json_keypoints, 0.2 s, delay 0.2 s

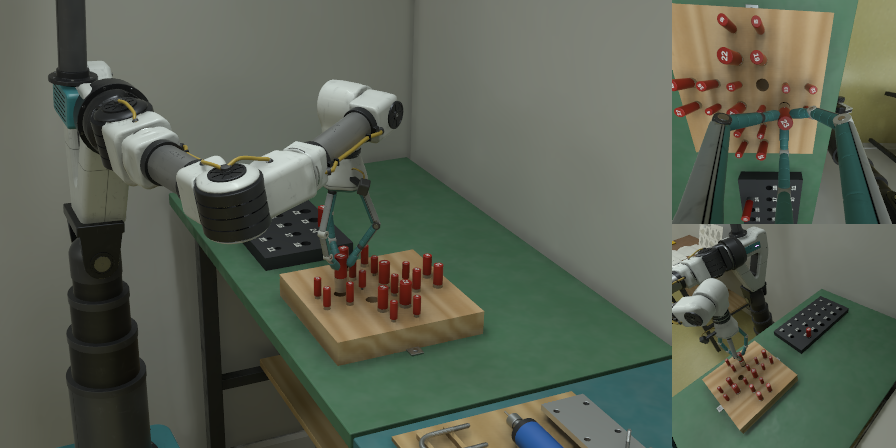R 371 -372 971, -2 -1 -100, -87 48 2, 17, tips 0 -13 198, 14 8 199, -13 8 199. Base. Camera -356 -1986 1819, 37 84 -40, 91 -41 0
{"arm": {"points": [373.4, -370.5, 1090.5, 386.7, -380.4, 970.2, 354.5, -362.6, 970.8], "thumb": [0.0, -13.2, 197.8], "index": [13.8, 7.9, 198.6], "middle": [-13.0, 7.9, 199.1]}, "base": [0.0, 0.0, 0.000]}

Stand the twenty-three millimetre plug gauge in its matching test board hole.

{"arm": {"points": [373.7, -370.0, 1080.6, 380.4, -376.5, 960.5, 361.3, -365.9, 960.8], "thumb": [0.0, 1.8, 192.8], "index": [-11.1, -4.4, 187.7], "middle": [13.0, -4.3, 188.1]}, "base": [0.0, 0.1, 0.000]}
